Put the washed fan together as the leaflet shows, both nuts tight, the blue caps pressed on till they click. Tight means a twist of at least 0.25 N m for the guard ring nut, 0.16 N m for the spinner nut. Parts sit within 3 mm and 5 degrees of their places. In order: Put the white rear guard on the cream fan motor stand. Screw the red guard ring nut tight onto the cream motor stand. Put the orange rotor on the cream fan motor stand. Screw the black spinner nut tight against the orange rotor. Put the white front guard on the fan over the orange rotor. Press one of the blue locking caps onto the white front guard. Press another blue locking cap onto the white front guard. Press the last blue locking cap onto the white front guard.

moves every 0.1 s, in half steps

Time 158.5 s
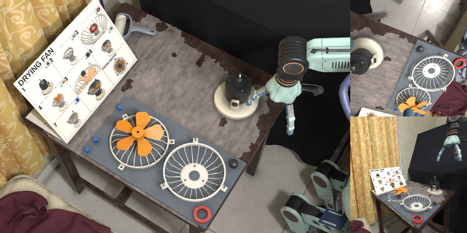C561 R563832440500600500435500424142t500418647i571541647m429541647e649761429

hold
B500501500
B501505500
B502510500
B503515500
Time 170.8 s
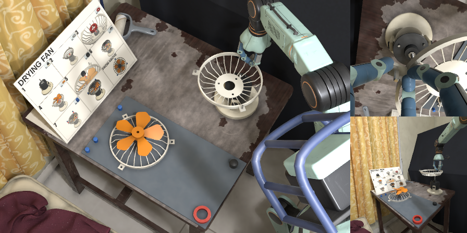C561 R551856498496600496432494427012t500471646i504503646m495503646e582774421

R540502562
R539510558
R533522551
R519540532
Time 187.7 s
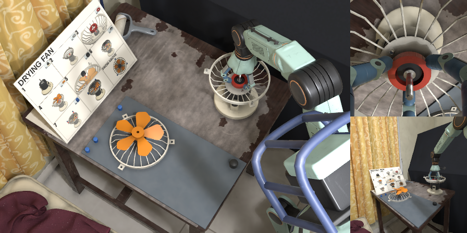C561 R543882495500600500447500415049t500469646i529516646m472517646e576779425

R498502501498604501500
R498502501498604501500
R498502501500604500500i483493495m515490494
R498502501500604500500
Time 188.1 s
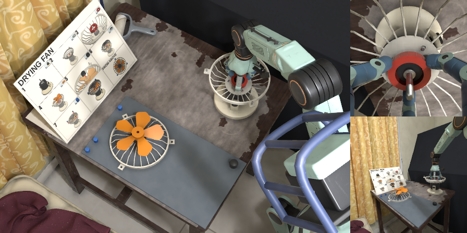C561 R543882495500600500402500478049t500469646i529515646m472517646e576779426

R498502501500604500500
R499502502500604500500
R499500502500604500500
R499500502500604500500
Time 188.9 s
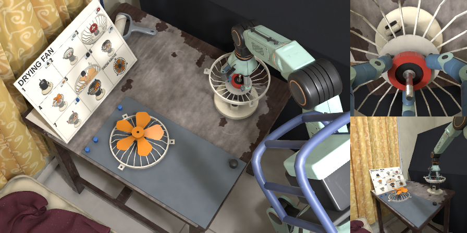C561 R543882495500600500479500598049t500468646i529515646m472516646e576779426

R501500502500604500500
R501500502500604500500
R501502502502604499500
R501500502502604499500
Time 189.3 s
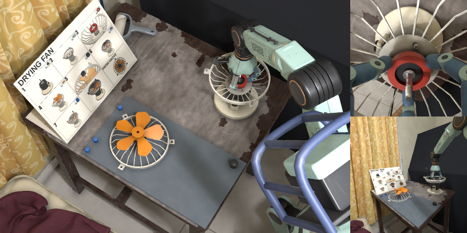C561 R543882495500600500555500583049t500468646i529515646m472516646e576779426

R500500500500604500500
R500502500500604500500
R502500499500604500500
R502500499500602500500
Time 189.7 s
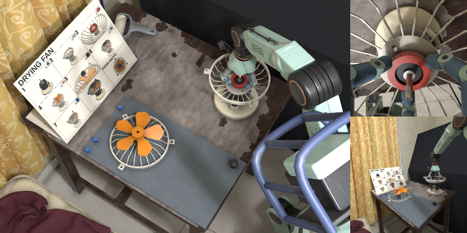C561 R543882495500600500598500519049t500468646i529516646m472516646e576779426

R500502500500604500500i483493494m514490494
R500500500500604500500
R500500500500604500500
R500500500500602500500
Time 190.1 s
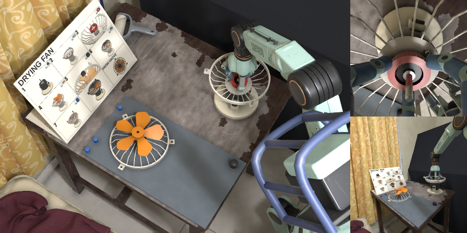C561 R543882495500600500583500444049t500468646i529516646m471516646e576779426

R500500500500580500500
R499500498500540500500
R499500498
hold
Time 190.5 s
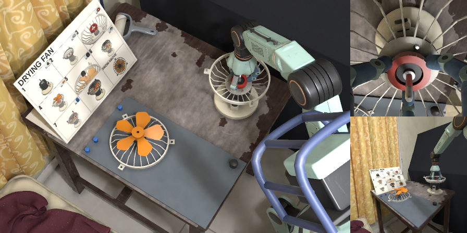C561 R543882495500600501557500418049t500468646i529516646m471516646e576779426

hold
R499500498498498501500t500507498i492496497m508495497
Rt500501500i499500500m501500500
Rt500498500i502501500m498501500
R499500498500488500500t500496500i503502500m496502500
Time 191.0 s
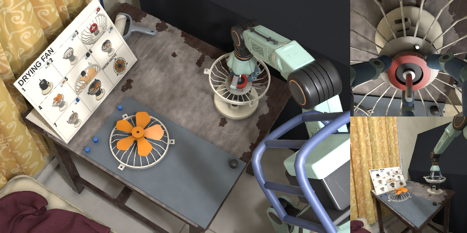C561 R543882495500600500557500418052t500467647i530516647m470516646e576779426

R500500500500446500500t500494500i504503500m495503500
R500500500500406500500t500494500i504503500
R500500500500388500500t500497500i502502500
R500500500500384500500
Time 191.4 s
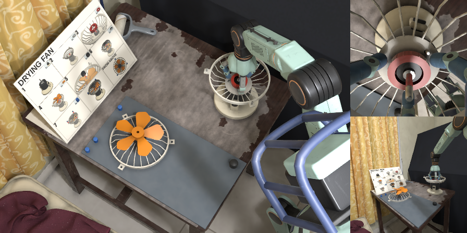C561 R543882495500600500594500465063t500460646i534519646m466519646e576779426

R500498500500384500500
R500500500500384500500
R500500500500384500500
R500500500498384501500
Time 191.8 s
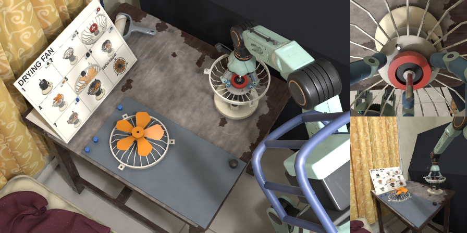C561 R543882495500600500586500551063t500460646i534520646m466519646e576779426

R500500500498384501500
R501500502501384502500
R500500500501384502500
R502500499500386500500
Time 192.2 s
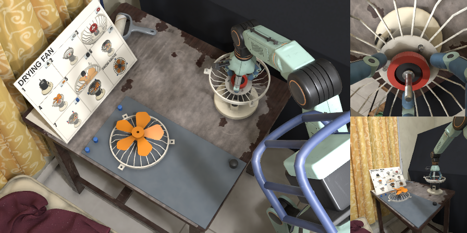C561 R543882495500600500514500599063t500460646i534520646m466519646e576779426

R502500499500384500500
R500500500500384500500
R500500500500386500500
R500500500500384500500
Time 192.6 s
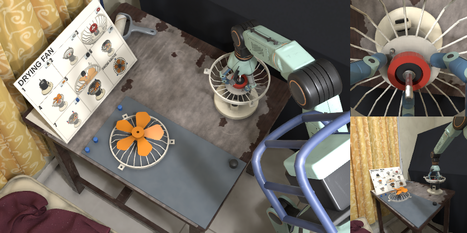C561 R543882495500600500433500574063t500460646i534520646m466519646e576779426

R500500500500384500500
R498498501500382500500
R498500501500384500500
R500500500500384500500
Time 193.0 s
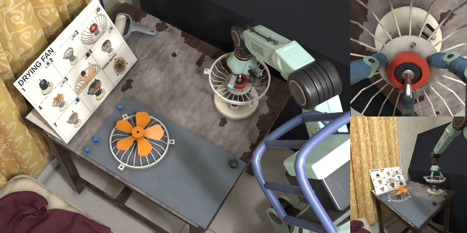C561 R543882495500600500400500495063t500460646i534520646m466519646e576779426

R500500500500384500500
R500500500500384500500
R500500500500384500500
R500500500500384500500
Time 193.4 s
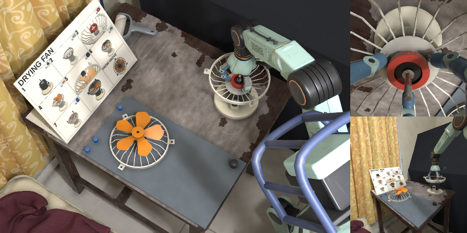C561 R543882495500600499441500419063t500460646i534520646m466519646e576779426

R500500500500384500500
R500500500500390500500
R500500500500420500500
R500502500500452500500
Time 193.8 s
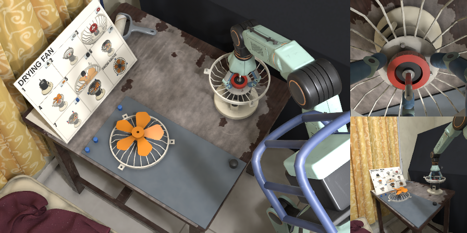C561 R543882495500600499515499401063t500460646i534520646m466519646e576779426

R500502500500474500500
R500500500500486500500t500505500i496498500m504498501
R500500500
Rt500505500i496497500
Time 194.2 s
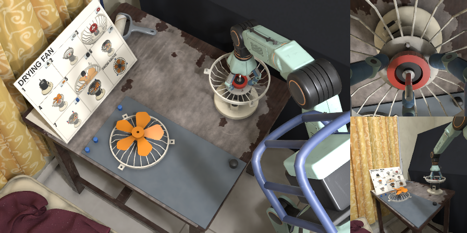C561 R543882495501600499527499404057t500464646i532519646m468518647e576779426

Rt500505500i496497500m505498500
Rt500499500i499499500m505498500
Rt500499500i501500500m502499500
Rt500506498i493496498m506496498
Rt500512497i487492496m513493495
Rt500515496i482490494m518490493
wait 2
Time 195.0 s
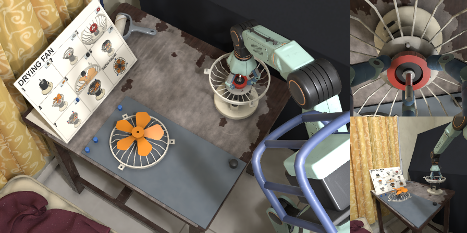C561 R543882495501600500527499404050t500467646i529517646m472516646e576779426

R500500500500506500500i484490494
R500500500500544500500
R502500499500584500500
R502500499500600500500
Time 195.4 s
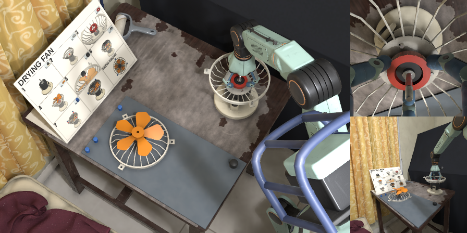C561 R543882495500600500494500400050t500467646i529516646m472516646e576779426

R500500500500602500500
R499500498500604500500
R501500498500604500500
R501500498500602500500
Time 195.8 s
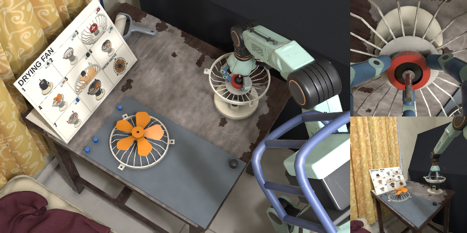C561 R543882495500600500425500434050t500467646i529516646m472516646e576779426

R500500500500604500500
R500498500498604501500
R499498498498604501500i483492494
R499500498500604500500
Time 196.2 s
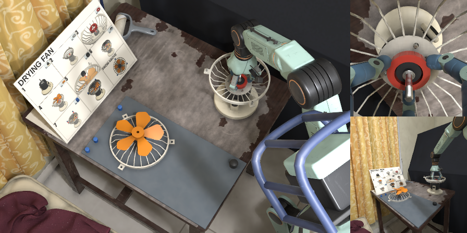C561 R543883495500600499400500507050t500467646i529516646m472516646e576779426

R500498500500604500500
R500498500500604500500
R500498500499604498500
R498498499500604500500
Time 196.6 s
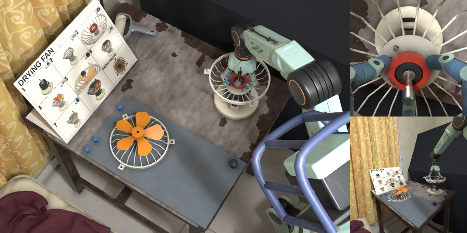C561 R543883495500600499434501575050t500467646i529517646m472516646e576779426

R498498501500604500500
R500498500500602500500
R498498501500604500500
R498498501500604500500i483493494m515489494
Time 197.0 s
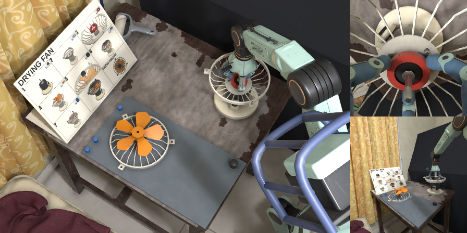C561 R543883495500600499508501600050t500467646i529516646m472516646e576779426

R500498500500602500500
R500498500500604500500
R500498500500606500500
R500498500499604498500
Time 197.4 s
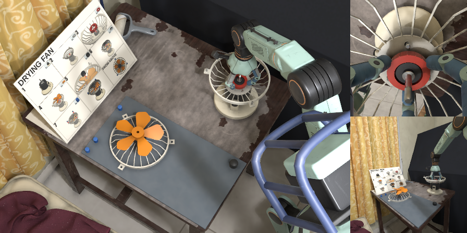C561 R543883495500600499577501564050t500467646i528517646m471516647e576779426

R500496500499602498500
R500496500500604500500
R500498500502604499500
R500496500499604498500
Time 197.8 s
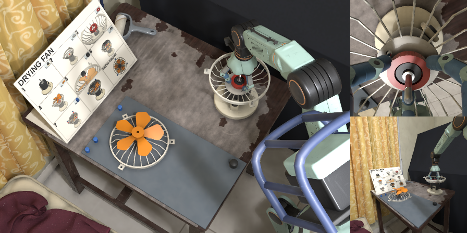C561 R543883495500600500600500491050t500467646i529516646m472518647e576779426

R500498500500602500500
R500498500500604500500
R500498500499598498500
R500498500499560498500
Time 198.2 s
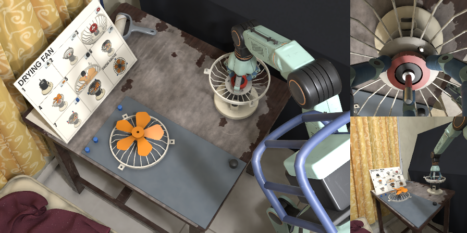C561 R543883495500600499565499424050t500467646i528516646m472517647e576779426

R500496500500520500500
hold
hold
Rt500507498i491497497m508494497
R500498500502498499500t500499500i500499500m501500500
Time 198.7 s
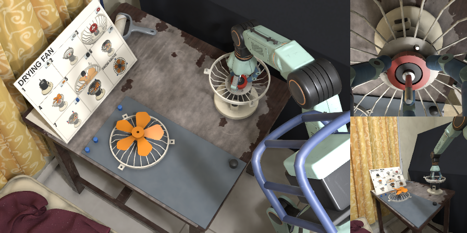C561 R543883495500600500558500419051t500467646i529517646m471517647e576779426

Rt500498500i502501500m498501500
R499496498500490500500t500496500i504502500m497502500
R500498500499448498500t500495500i505503500m495503500
R500500500499406498500t500495500m496502500
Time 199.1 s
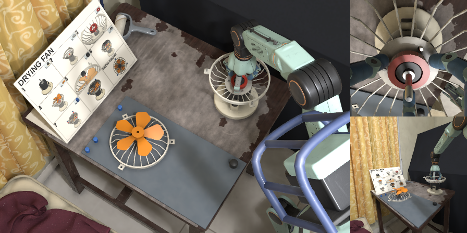C561 R543882495501600500578500438060t500462647i533519646m467520647e576779426

R500500500500388500500t500497500i502501500
R500498500500384500500t500499500
R500498500500384500500
R498500501498384501500
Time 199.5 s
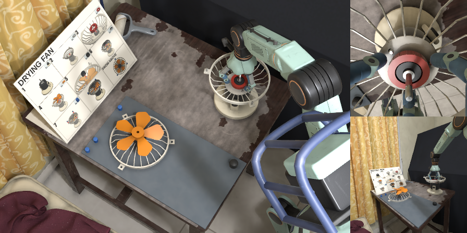C561 R543882495500600501598500521064t500460647i534520646m466520647e576779426

R500500500498384501500
R501500502500384500500
R500500500500384500500
R500500500500386500500
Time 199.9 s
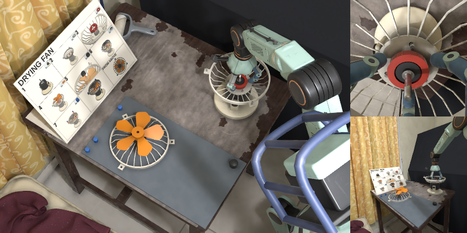C561 R543882495500600500546500589064t500460647i534520646m466520647e576779426

R500500500500384500500
R500500500500384500500
R500500500500384500500
R500500500500384500500
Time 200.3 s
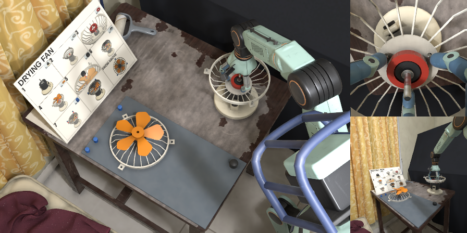C561 R543882495500600501461499592064t500460647i534520646m466520647e576779426

R500500500499384498500
R500500500499384498500
R500500500500384500500
R502500499500384500500
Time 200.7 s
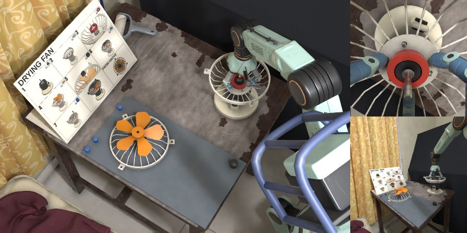C561 R543882495500600500404500528064t500460647i534520646m466520647e576779426

R500500500499386498500
R500500500499384498500
R500500500500384500500
R500500500500384500500
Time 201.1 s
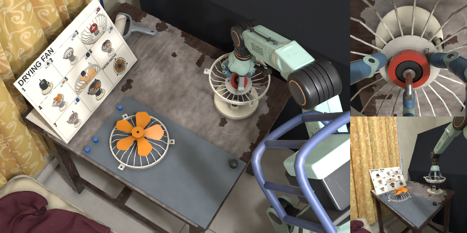C561 R543882495500600500418500443064t500460647i534520646m466520647e576779426

R500500500500386500500
R500500500500386500500
R500500500500384500500
R499500498499388498500
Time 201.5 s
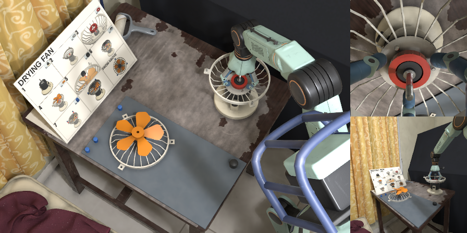C561 R543882495500600500491500400064t500460647i534520646m466520647e576779426

R499500498499420498500
R500500500500452500500
R501500502500474500500
R501500502500488500500t500505500i496498500m505497499
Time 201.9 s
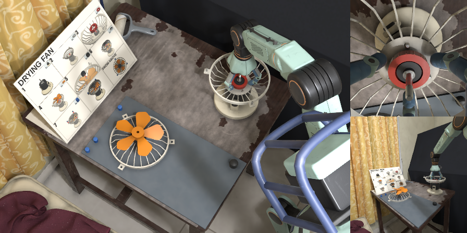C561 R543882495501600500525500403063t500460647i534520646m466520647e576779426

R500500500500496500500
Rt500505500i496498500m505497500
R500500500t500505500i496498500m504497500
Rt500505500i496498500m501499500
Rt500501500i499499500m501499500
Rt500505498i493496498m508495498
Rt500510496i487492495m515491495
Rt500513495i483490493m518489493
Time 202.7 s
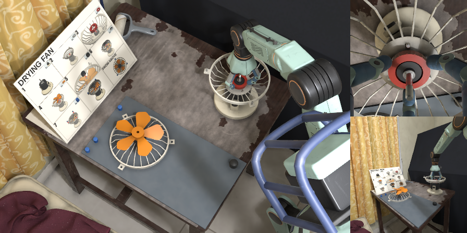C561 R543882495501600500526500403050t500468646i529517646m472517646e576779426

hold
Rt500512496i484491494
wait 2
R500500500500524500500
R500500500500566500500
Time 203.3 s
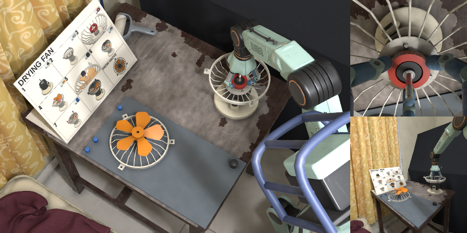C561 R543882495501600500512500401050t500468646i529516646m472517646e576779426

R500500500500594500500
R500500500500602500500
R500500500500604500500
R500500500500604500500
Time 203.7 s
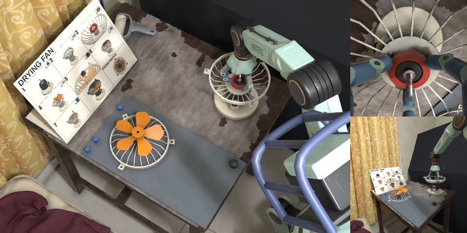C561 R543882495500600500439500421050t500468646i529516646m472517646e576779426

R500500500502604499500
R500500500502602499500
R498500501501602502500
R498500501501604502500i483493494
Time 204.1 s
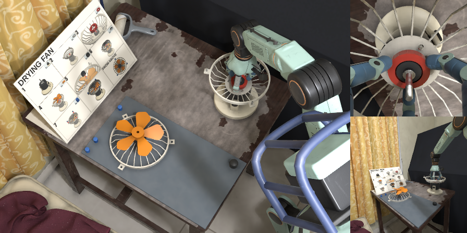C561 R543882495500600500401500487050t500468646i529516646m472516646e576779426

R500500500500604500500
R500500500500604500500
R498498501500604500500
R498498501500602500500
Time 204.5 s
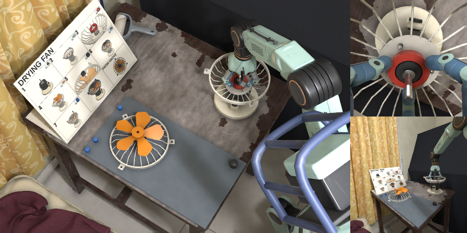C561 R543882495500600500421500562049t500468646i528516646m472516646e576779426

R500500500500604500500
R500498500500604500500
R500498500502602499500
R500500500502602499500
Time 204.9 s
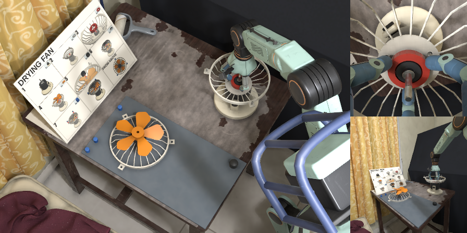C561 R543882495501600500488500599049t500468646i528516646m472516646e576779426

R500500500501604502500
R501500502501606502500
R500498500500604500500
R500498500500602500500i486493495m516492494
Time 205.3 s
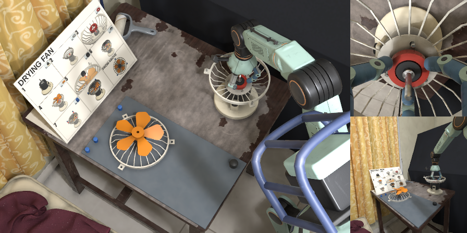C561 R543881495500600500562500578041t500473644i524515645m475514645e576779426

R500502500500602500500t500506499i494496499m510496497
R500504500500604500500i495496499m506497498
R500504500500604500500t500502499i494496498m507496497
R498502501500602500500t500503499i493495497m508495497
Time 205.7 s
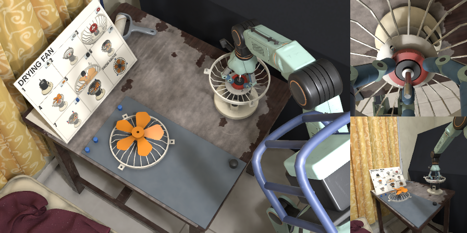C561 R543881495500600500599500510041t500473645i525515645m475514645e576779425

R498502501500604500500t500505499i492495497m510495497
R498502501500604500500t500505498i491494496m511494496
R500502500500604500500t500506498i490493496m512493495
R500502500500604500500t500507498i489493496m513493495
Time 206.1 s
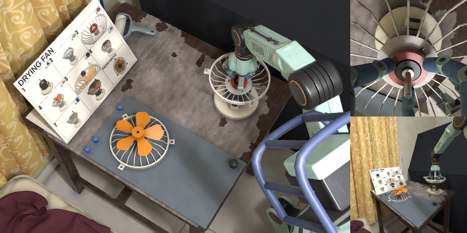C561 R543882495500600500577500436041t500473645i525515645m475514645e576778425

R499500502500580500500
R499500502500536500500
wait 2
R500500500500500500500
Rt500501499i494495497m507496497
